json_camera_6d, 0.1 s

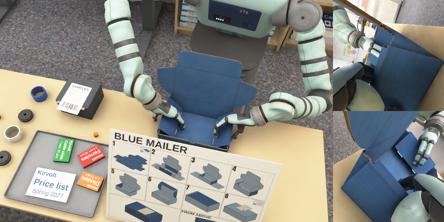R 5 41 1072, -3 59 81, 96 23 -13, 79, tips 14 -6 103, 17 81 106, 3 90 105. L 194 84 1023, -34 78 53, 93 35 9, 33, tips 12 -20 104, 17 -66 105, 3 -65 105. Base. Camera 1717, 2 -54 -84
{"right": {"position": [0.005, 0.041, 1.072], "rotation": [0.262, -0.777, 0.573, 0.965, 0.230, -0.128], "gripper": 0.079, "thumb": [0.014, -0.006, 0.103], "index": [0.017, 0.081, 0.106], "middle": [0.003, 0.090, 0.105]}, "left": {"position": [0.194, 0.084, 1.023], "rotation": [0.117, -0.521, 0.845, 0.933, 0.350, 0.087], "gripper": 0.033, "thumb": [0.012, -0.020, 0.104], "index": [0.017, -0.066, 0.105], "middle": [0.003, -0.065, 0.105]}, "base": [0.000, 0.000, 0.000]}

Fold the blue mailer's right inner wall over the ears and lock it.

{"right": {"position": [0.004, 0.046, 1.081], "rotation": [0.261, -0.780, 0.569, 0.963, 0.250, -0.099], "gripper": 0.076, "thumb": [0.014, -0.006, 0.103], "index": [0.018, 0.075, 0.107], "middle": [0.003, 0.090, 0.106]}, "left": {"position": [0.193, 0.089, 1.027], "rotation": [0.122, -0.519, 0.846, 0.936, 0.344, 0.076], "gripper": 0.018, "thumb": [0.018, -0.055, 0.089], "index": [0.016, -0.039, 0.098], "middle": [0.003, -0.050, 0.101]}, "base": [0.000, 0.000, 0.000]}
